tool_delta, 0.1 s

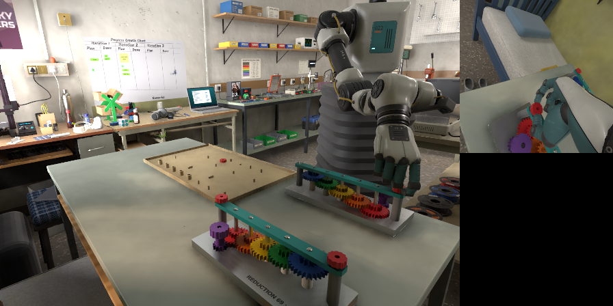R 341 256 521, -2 100 0, -28 0 -96, 8, tips 12 32 107, 22 65 109, 6 45 71, -10 40 64, -21 41 57. Base. Camera 1160, -1 30 95, 100 3 0

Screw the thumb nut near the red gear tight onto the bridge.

R500501501500500500492t506503497i497494497m500500499r500500499l500500500 B500500500
